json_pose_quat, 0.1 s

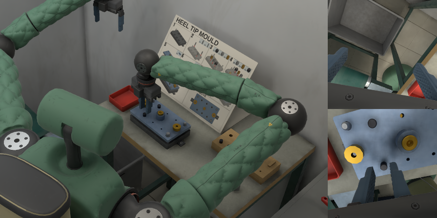R 549 99 85, 0 -1 -100, -25 -97 0, 26. L 797 454 189, 0 0 -100, 0 -100 0, 110. Camera -594 -631 1283, 65 37 -66, 54 -84 6
{"right": {"position": [0.549, 0.099, 0.085], "rotation": [0.002, 0.992, -0.125, 0.001], "gripper": 0.026}, "left": {"position": [0.797, 0.454, 0.189], "rotation": [0.001, 1.000, 0.000, -0.001], "gripper": 0.110}}

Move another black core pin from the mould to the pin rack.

{"right": {"position": [0.549, 0.102, 0.068], "rotation": [0.000, 0.992, -0.125, 0.001]}, "left": {"position": [0.797, 0.453, 0.189], "rotation": [0.000, 1.000, 0.000, -0.001]}}
